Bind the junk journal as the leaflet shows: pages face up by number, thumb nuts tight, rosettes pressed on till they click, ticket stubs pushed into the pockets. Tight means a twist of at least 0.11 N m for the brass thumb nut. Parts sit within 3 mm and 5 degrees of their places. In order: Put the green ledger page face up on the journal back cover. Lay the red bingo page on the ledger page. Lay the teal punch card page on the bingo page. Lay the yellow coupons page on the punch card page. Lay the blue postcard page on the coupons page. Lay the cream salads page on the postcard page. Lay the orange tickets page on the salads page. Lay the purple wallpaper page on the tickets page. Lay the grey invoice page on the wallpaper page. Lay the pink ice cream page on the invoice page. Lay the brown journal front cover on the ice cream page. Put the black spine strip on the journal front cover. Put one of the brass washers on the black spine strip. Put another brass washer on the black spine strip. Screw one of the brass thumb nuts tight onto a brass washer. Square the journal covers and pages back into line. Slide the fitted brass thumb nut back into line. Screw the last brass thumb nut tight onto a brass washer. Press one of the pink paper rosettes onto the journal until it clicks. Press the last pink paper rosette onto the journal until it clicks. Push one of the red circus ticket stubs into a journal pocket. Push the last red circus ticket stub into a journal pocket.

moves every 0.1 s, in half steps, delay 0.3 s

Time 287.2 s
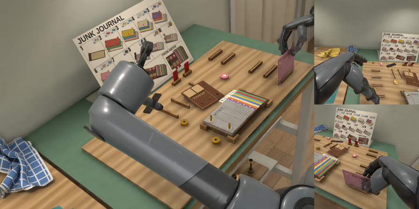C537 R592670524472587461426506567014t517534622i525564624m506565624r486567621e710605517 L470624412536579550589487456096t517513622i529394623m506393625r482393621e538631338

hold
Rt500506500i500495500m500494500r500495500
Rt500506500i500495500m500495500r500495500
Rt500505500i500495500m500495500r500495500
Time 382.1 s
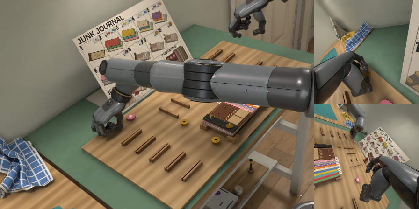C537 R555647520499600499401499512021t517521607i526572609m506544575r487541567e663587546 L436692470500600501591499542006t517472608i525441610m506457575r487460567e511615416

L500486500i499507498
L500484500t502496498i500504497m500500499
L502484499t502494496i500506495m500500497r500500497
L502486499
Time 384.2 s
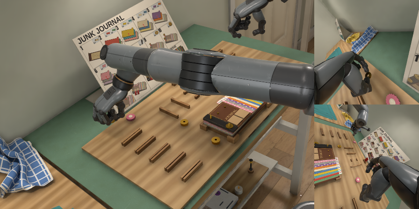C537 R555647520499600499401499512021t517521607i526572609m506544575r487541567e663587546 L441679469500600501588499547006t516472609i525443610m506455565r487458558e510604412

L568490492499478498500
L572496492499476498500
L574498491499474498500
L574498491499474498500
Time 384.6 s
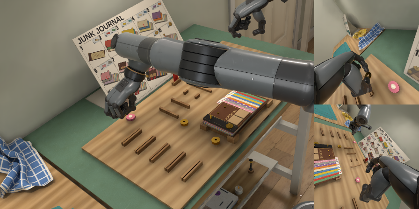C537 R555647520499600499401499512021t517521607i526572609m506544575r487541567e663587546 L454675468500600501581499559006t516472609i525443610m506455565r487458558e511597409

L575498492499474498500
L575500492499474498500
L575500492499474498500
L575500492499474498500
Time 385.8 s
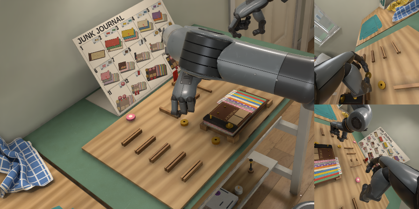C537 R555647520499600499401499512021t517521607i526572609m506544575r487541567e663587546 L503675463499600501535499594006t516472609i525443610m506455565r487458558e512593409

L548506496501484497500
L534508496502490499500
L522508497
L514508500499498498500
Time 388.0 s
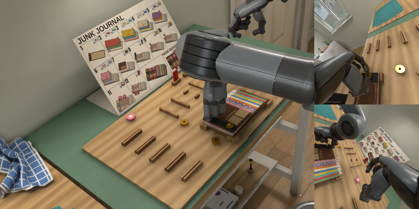C537 R555647520499600499401499512021t517521607i526572609m506544575r487541567e663587546 L520679461500600501519499598006t516471609i525443610m506455565r487458558e512596411

hold
hold
L500500500t501495498i500504498
Lt500498499i500501499
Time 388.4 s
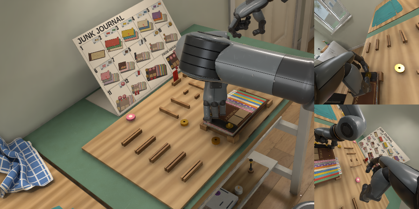C537 R555647520499600499401499512021t517521607i526572609m506544575r487541567e663587546 L520680461500600501519499598005t516471608i525443610m506455565r487458558e512596411

Lt500501500i500499500
Lt500502500i500499500
Lt500503500i500498500
Lt501505500i501492500m500501503r500501503
Lt500509501i501488499m500500506r500501505
Lt501506500m500500506r500501505
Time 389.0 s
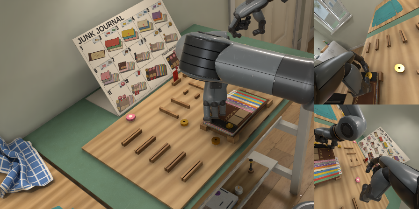C537 R555647520499600499401499512021t517521607i526572609m506544575r487541567e663587546 L520680461500600501519499598007t516472608i525442610m506455565r487458558e512596411

Lt501501499m500500506r500501505
Lm500500504r500501504
Lm500500503r500500503
Lt500499500r500500502
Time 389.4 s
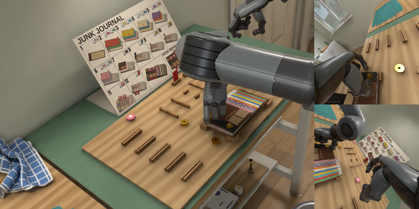C537 R555647520499600499401499512021t517521607i526572609m506544575r487541567e663587546 L520680461500600501519499598020t517480608i526431609m506456571r487459562e512596411

hold
hold
L500496500
L500492500
L500486500
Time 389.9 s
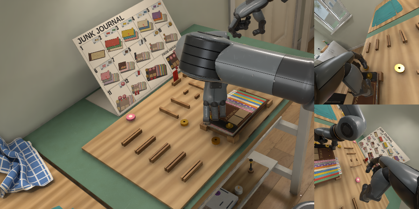C537 R555647520499600499401499512021t517521607i526572609m506544575r487541567e663587546 L520680461500600501519499598018t517478607i526430609m506456575r487460567e512596411

L502480499
L499474496501502502500
L495470493503506501500
L489472488504510499500
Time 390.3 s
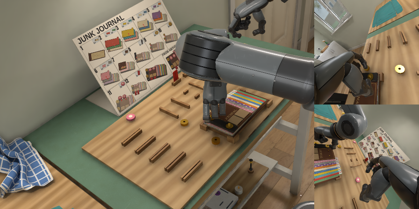C537 R555647520499600499401499512021t517521607i526572609m506544575r487541567e663587546 L520677461500600501519499598018t517478607i526430609m506456575r487460567e512595411

L484476484507514500500
L477482477512520499500
L472486470514526500500
L470490467514530500500
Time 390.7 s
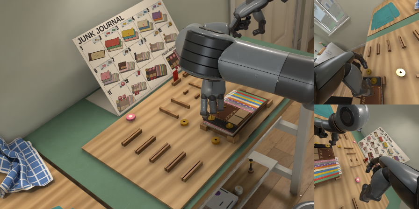C537 R555647520499600499401499512021t517521607i526572609m506544575r487541567e663587546 L518672459500600505526496596018t517478607i526430609m506456575r487460567e512591405

L469490465514530500500
L467490467516530499500
L467490467517530500500
L467492467517530500500
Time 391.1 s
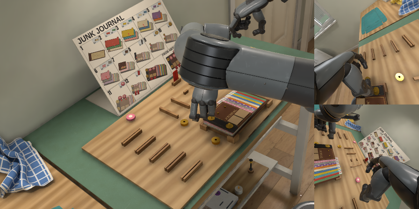C537 R555647520499600499401499512021t517521607i526572609m506544575r487541567e663587546 L511669452502599515546485588018t517478607i526430609m506456575r487460567e513588389

L467492467514530500500e524496418
L466490465514530500500
L465490466516528499500
L466492468516528499500
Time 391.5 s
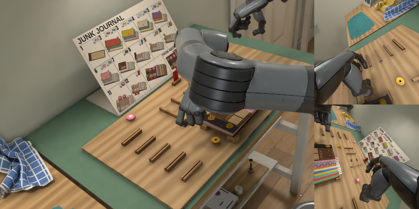C537 R555647520499600499401499512021t517521607i526572609m506544575r487541567e663587546 L503667444509596528566474570018t517478607i526430609m506456575r487460567e517587370

L466492468516530499500
L467492467517530500500
L467490467517530500500
L467490467516530499500
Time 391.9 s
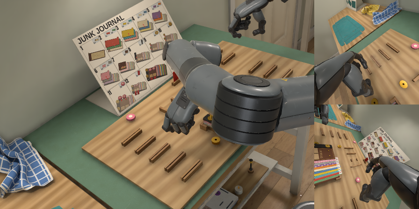C537 R555647520499600499401499512021t517521607i526572609m506544575r487541567e663587546 L496666438516592535578467553018t517478607i526430609m506456575r487460567e524590353

L467492467516530499500
L466492468517530500500
L467492469517530500500
L466492468517530500500
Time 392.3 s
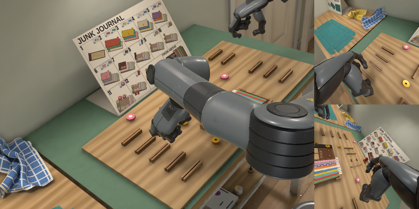C537 R555647520499600499401499512021t517521607i526572609m506544575r487541567e663587546 L489664431525587542587461529018t517478607i526430609m506456575r487460567e534593340

L466494468516530499500
L467494469514528500500
L468494471516526501500
L472492473513524501500
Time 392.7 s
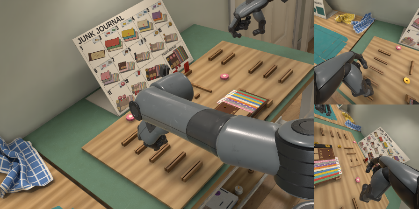C537 R555647520499600499401499512021t517521607i526572609m506544575r487541567e663587546 L481662424537581546591458501018t517478607i526430609m506456575r487460567e540596335

L478494479510520500500
L487496487507512500500
L493498493504506499500
L498498497503504501500
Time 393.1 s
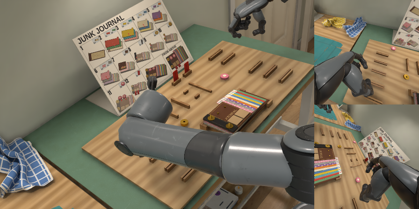C537 R555647520499600499401499512021t517521607i526572609m506544575r487541567e663587546 L476660419543578546590460484018t517478607i526430609m506456575r487460567e542596334

L500500500
hold
hold
Rt500499501i500501502m500500501
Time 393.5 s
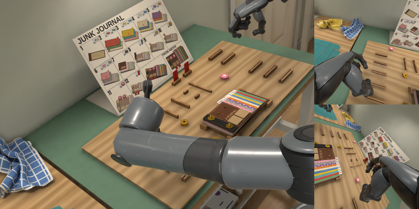C537 R555647520499600499401499512021t517521607i526572609m506544575r487541567e663587546 L475660418545576546589460480018t517478607i526430609m506456575r487460567e542596334

Rt500495508i501508510m500501512
Rt499483515i502521515m500515535
Rt500472513i502527511m500538545
Rt500474506i502521504m500558535
Rm500544515
Ri500504500m500526502
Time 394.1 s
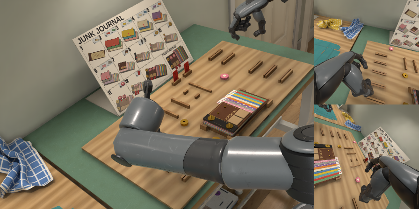C537 R555647520499600499401499512042t517510619i527588623m506549600r487541567e663587546 L475660418545577546589460480018t517478607i526430609m506456575r487460567e541596334

Rt500496499i500503499m500512499
Rt500498500m500507500
Rt500502501i500498501m500500501
R495502496t500500501i500503499m500500501
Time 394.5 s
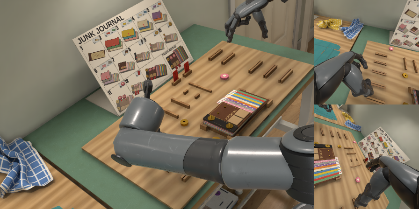C537 R555647520499600499401499512096t517489622i529605624m506604624r487541567e663587546 L475660418545577546589460480018t517478607i526430609m506456575r487460567e541596334

R489504491500498500500t500502501i500502500m500498500
R480508482500496500500
R470512474500496500500t500504502i500496501m500498500
R459518468500496500500t500504501i500499500m500499500
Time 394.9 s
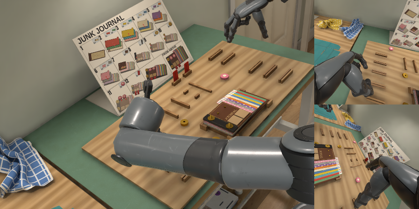C537 R554648519499600499401499512096t517488622i529604624m506605625r487541567e661586546 L475660418545577546589460480018t517478607i526430609m506456575r487460567e541596334

R448522460500494500500t500509502i500498500m500497500r500500498
R443526452500492500500t500504500i500499499m500496500r500499500
R437526446500492500500t500505500i500500499m500493500e399466487
R434526446498494501500i500502498m500495500r500500501
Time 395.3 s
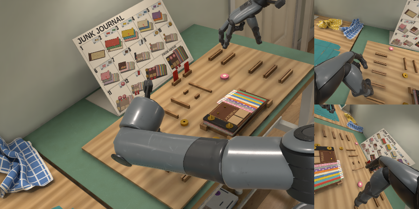C537 R547651513500600499400500509092t517493623i528598626m506604625r487541567e648580547 L475660418545577546589460480018t517478607i526430609m506456575r487460567e541596334

R434526446499494503500t500504500i500500498m500493500
R434528446501492502500t500504500i500497498
R434528446501492502500t500504500m500493500e406496470
R435528448499492503500t500504500i499494499
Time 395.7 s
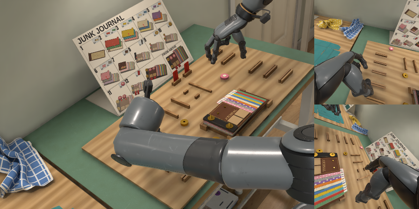C537 R533657502501600498400501503080t517499624i528594627m506597625r487540567e625574543 L475660418545577546589460480018t517478607i526430609m506456575r487460567e542597334

R435528448498492501500t500507500i499491500m500493500
R435528448500492500500t500509500i500496500e421516462
R438528448501492502500t500506500i500496500m500495500
R443528452499494503500i500497500m500495500
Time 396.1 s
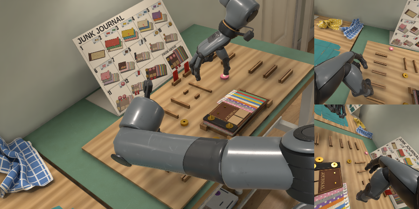C537 R519663490500600499400500497069t517503624i527589625m506590625r487540567e606576537 L475660418545577546589460480018t517478607i526430609m506456575r487460567e542596334

R447528459499496503500t500503500m500495500
R457530466499496503500t500503500i500496500m500495500
R465532473501496502500t500504500i500495500m500495500
R474532479t500504500
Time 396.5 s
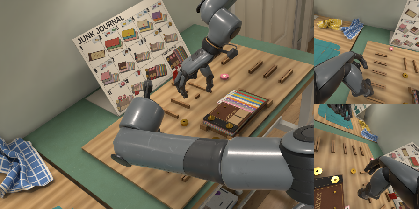C537 R506669479501600498400501492056t517510624i527583625m506583625r487540567e591581529 L475660418545577546589460480018t517478607i526430609m506456575r487460567e542597334

R481532484t500499500i500499500m500499500
R488530486t500505499i500497499m500497499r500500499
R492526491t499502500i500499500m500499500
R494522495t500505499i500497499m500497499
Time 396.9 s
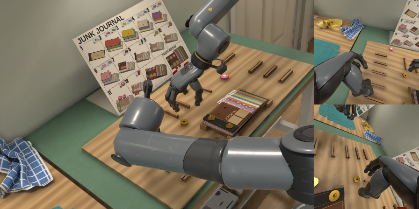C537 R499676473501600499401501490046t517515624i526578625m506578625r487540567e583586524 L475660418545577546589460480018t517478607i526430609m506456575r487460567e542597334

R495518496t499500500i500501500m500501500
R495512496t500499500r500500501
R498506497
hold
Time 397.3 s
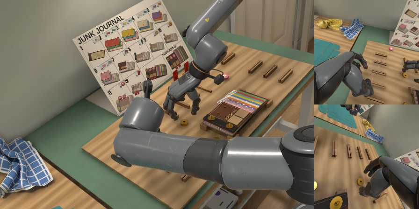C537 R497682471500600499401500490041t517518623i526576624m506576624r487540566e581589522 L475660418545577546589460480018t517478607i526430609m506456575r487460567e542597334

hold
hold
R500502500
R500504500e499496496
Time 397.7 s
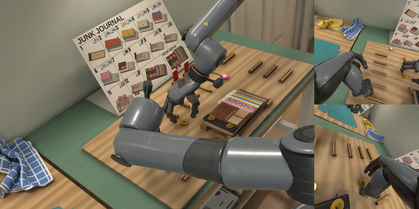C537 R496683470500600499401500490044t517517623i526577625m506577624r487540567e580590521 L475660418545577546589460480018t517478607i526430609m506456575r487460567e542597334

R502508499
R502510499
R502514499
R502514499
R502512499
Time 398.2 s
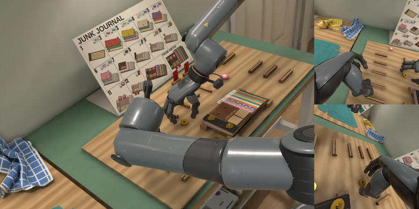C537 R496685470500600499401500490044t517517623i526577625m506577624r487540567e579590520 L475660418545577546589460480018t517478607i526430609m506456575r487460567e542597334

R500512500
R500508500
R501506502
hold
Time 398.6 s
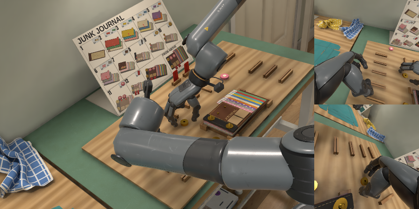C537 R496687470500600499401500490044t517517623i526577625m506577624r487540567e579591520 L475660418545577546589460480018t517478607i526430609m506456575r487460567e542597334

hold
hold
Rt500505500i500495500m500495500
hold
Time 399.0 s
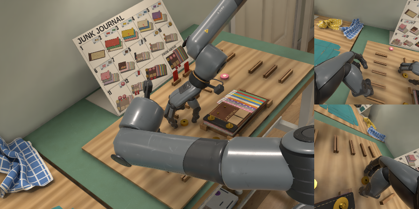C537 R496689470500600499401500490044t517517623i526577625m506577624r487540567e578591520 L475660418545577546589460480018t517478607i526430609m506456575r487460567e542597334

hold
Rt500504500i500495500m500496500
Rm500496500
Rt500503500i500495500m500496500
Rt500504500i500495500m500496500
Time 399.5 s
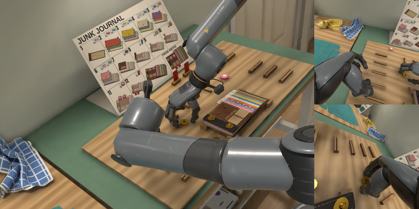C537 R496689470500600499401500490035t517521623i526572625m506572624r487540567e578591520 L475660418545577546589460480018t517478607i526430609m506456575r487460567e542597334

Rt500504500i500495500m500496500
Rt500504500i500495500m500496500
Rt500504500i500495500m500496500
Rt500501500i500499500m500496500
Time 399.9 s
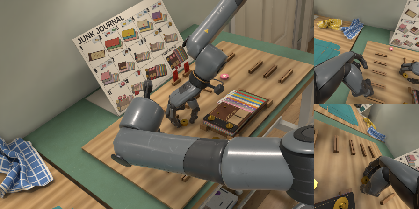C537 R496689470500600499401500490025t517525623i525566625m506567624r487540567e578591520 L475660418545577546589460480018t517478607i526430609m506456575r487460567e542597334

Ri500499500m500501500
Rt501508498i500496499m500498499r500500499
Rt501515496i499492498m500495498r500500497
Rm500494498
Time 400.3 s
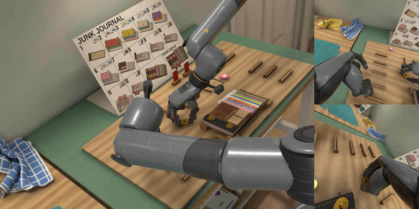C537 R496688470500600499401500490020t517527624i525563625m506563625r487540567e578591520 L475660418545577546589460480018t517478607i526430609m506456575r487460567e542597334

Ri499492498m500493498r500500497
Rt501513497r500500497
Rr500500497
Rr500500497
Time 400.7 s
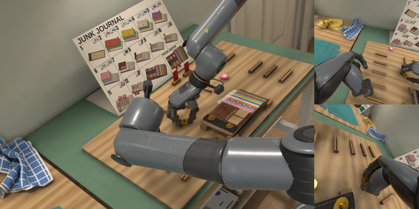C537 R496689470500600499401500490017t517529623i525562625m506563624r487540564e578591520 L475660418545577546589460480018t517478607i526430609m506456575r487460567e542597334

hold
Rr500500497
hold
hold
R500496500r500501498
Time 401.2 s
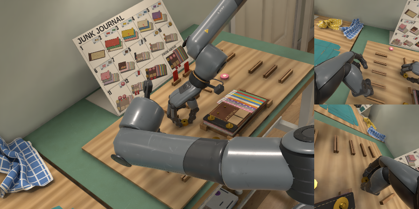C537 R496688470500600499401500490017t517529623i525562625m506563625r487540560e578591520 L475660418545577546589460480018t517478607i526430609m506456575r487460567e542597334

R500492500
R502484499
R503476498r500502499
R504468499
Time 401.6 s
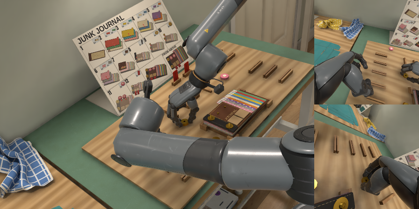C537 R496688470500600499401500490017t517529623i525562625m506563625r487541557e579591520 L475660418545577546589460480018t517478607i526430609m506456575r487460567e542597334

R504462499
R508460497
R511462495
R517468493
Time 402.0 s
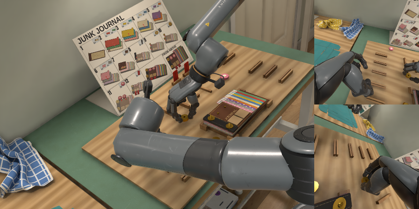C537 R497680470500600499401500490017t517529623i525562625m506563625r486543556e581588521 L475660418545576546589460480018t517478607i526430609m506456575r487460567e542597334

R525476490
R533484487
R537490487e515472497
R540492485
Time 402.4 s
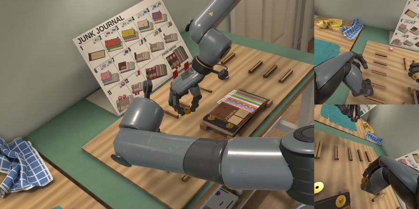C537 R501674468500600499401500490017t517529623i525562625m506563625r486543556e584583522 L475660418545576546589460480018t517478607i526430609m506456575r487460567e542597334

R542494483
R539496486
R535500488
R529502490
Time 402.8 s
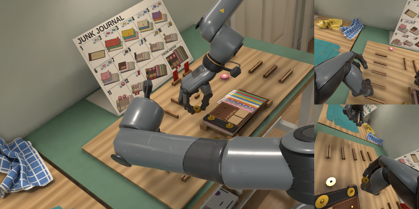C537 R509673465500600499401500490017t517529623i525562625m506563625r486543556e587577521 L475660418545576546589460480018t517478607i526430609m506456575r487460567e541597334

R523504491
R515504494
R509506496
hold
